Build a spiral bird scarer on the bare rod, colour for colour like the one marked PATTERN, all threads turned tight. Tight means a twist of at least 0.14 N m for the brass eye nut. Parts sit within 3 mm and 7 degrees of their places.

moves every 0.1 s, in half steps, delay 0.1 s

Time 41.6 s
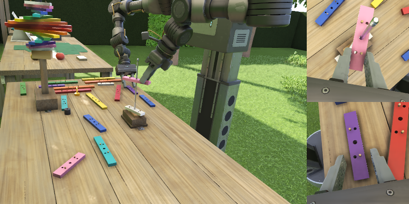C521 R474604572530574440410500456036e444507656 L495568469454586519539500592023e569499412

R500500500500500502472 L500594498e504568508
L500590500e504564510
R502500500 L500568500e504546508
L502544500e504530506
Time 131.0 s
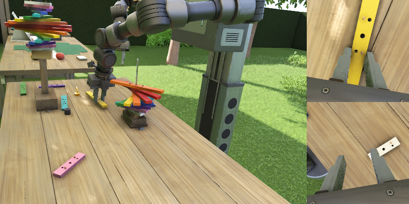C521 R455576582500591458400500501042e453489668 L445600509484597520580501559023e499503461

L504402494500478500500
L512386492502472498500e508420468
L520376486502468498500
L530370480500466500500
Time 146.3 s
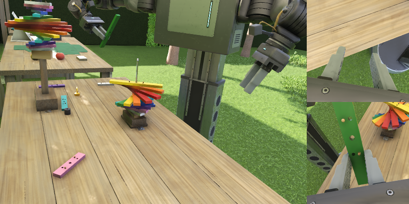C521 R451534542576550458452499412023e424495632 L568548417458591504510500599042e658481419

R563452396506464512500
R547472390512460528500
R537490394512458544500e401428289
R526502406510460552500
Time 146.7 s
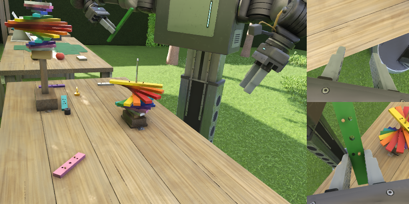C521 R460527524576562480474500403023e408490610 L568548417458591504510500599042e658481419

R512508418508462558500
R500514420504464562500e497400298
R484518410500464564500e521400306
R477522400496466562500e551394318
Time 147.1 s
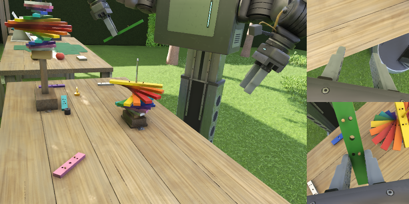C521 R461530505543590501504500400023e401467559 L568548417458591504510500599042e658481419

R495526388494468558500e577392320
R519526384492472554500e595412327
R551526398490476542500e597446341
R570524424492484526500e587476372
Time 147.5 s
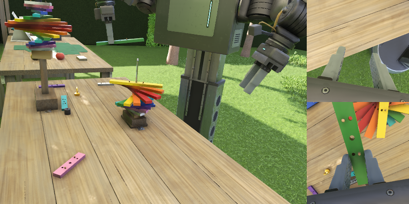C521 R464535483507600503524501403023e418450524 L568548416458591504510500599042e658481419

R572520450494490514500
R562516470496494506500
R546510484
R530506492
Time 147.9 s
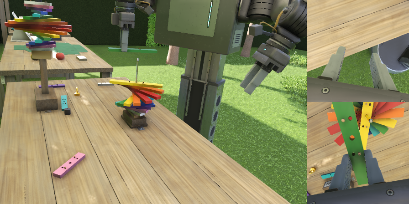C521 R476539475500600500529500404023e429449509 L568548417458591504510500599042e658481419

R516502496500500500500
hold
R500500500
hold
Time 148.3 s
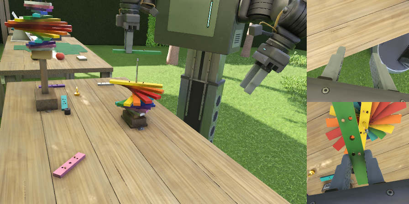C521 R479539474500600500529500404023e431449507 L568548417458591504510500599042e658481419

hold
R504504482
R508508466
R508514468
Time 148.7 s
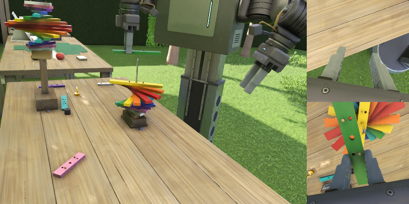C521 R479540471500600500529500404023e432450505 L568548417458591504510500599042e658481419

R504516482
R500520494
R498524500
R500538502
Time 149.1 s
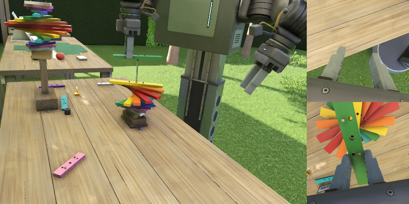C521 R480544469500600500529500404023e433453502 L568548417458591504510500599042e658481419

R500556500
R500578500
R500590500
R500576502
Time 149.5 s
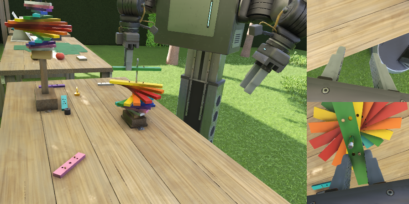C521 R480558469500600501529501404023e432464497 L568548416458591504510500599042e658481419

R500550502
R500524502
R500510500498500500519
R500502500
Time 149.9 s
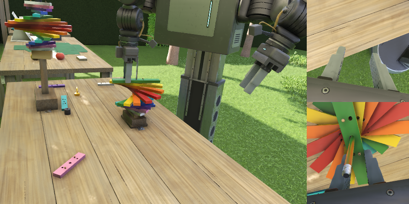C521 R480565469500600500529500404023e432470496 L568548417458591504510500599042e658481419

hold
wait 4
R500500500
hold
hold
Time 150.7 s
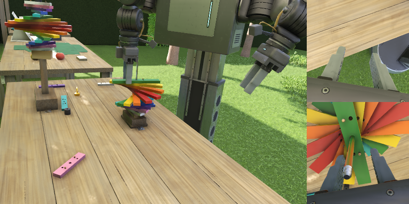C521 R480565469500600500529500404042e432470496 L568548417458591504510500599042e658481419

R500492500e502486502
R498482502
R490470504502508498500
R478468510502520492500
R458478526502536488500
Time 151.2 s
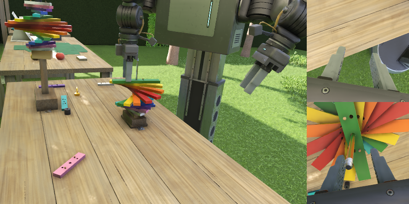C521 R479561469501600500526500403042e430466499 L568548417458591504510500599042e658481419

R444494544502550484500
R436508560500558480500
R436514566498564478500
R436522570496568478500
